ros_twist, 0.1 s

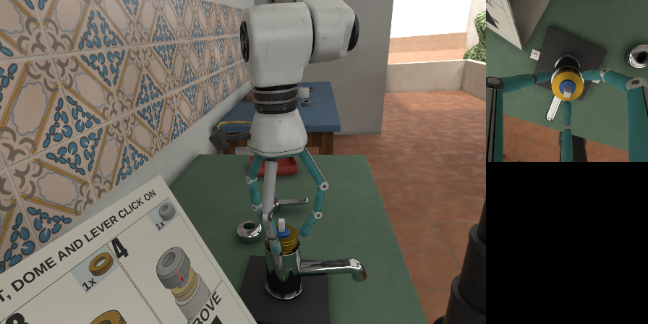R 496 33 125, -1 0 -100, -49 -87 0, 57, tips 0 -35 200, 30 17 200, -30 18 199. Base. Camera 596 433 426, -11 -92 -39, -98 15 -8

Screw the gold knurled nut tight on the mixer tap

twist: {linear: {x: 0.000, y: 0.000, z: 0.000}, angular: {x: 0.00, y: 0.00, z: 0.00}}
gripper: {position: 0.048}
thumb: {thumb_x: 0.000, thumb_y: 0.016, thumb_z: -0.015}
index: {index_x: -0.022, index_y: -0.013, index_z: -0.015}
middle: {middle_x: 0.025, middle_y: -0.018, middle_z: -0.015}
cmd_vel: {linear: {x: 0.000, y: 0.000}, angular: {z: 0.00}}
